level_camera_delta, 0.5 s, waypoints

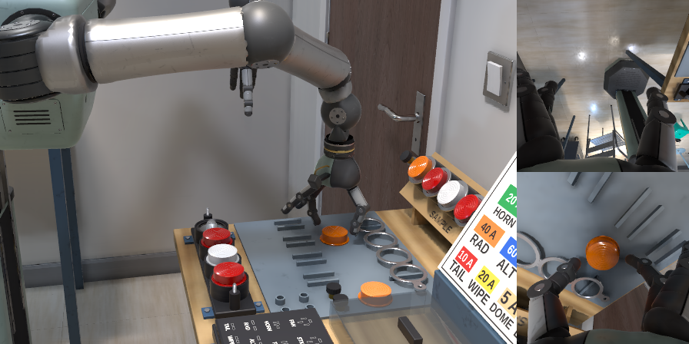R 158 607 1261, 0 100 0, -84 0 54, 65, tips 0 -42 145, 23 103 129, 0 41 146, -23 98 133. L -28 452 1605, 0 100 0, 11 0 -99, 126, tips 0 76 145, 23 -100 131, 0 -74 147, -23 -100 131. Base. Camera 646, 0 37 93, 100 -1 0

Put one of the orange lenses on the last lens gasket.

R500515499500500500501t500500500i500500500m500500500r500504496 L500500500t500500500i500497497r500497497 B500500500
